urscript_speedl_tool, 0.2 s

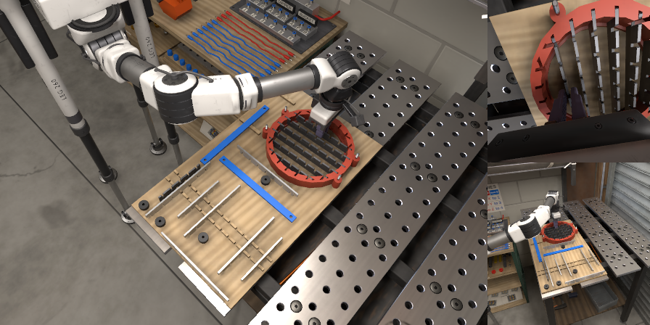R 223 817 598, -1 100 0, -66 -1 -75, 11. Base. Camera 859, 1 85 52, 100 -1 0

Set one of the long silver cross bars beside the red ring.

speedl(in_tool([-0.005, 0.012, -0.118, 0.00, 0.00, -0.05]), a=5)
rq_move(228)
set_base([0.000, 0.000, 0.00])
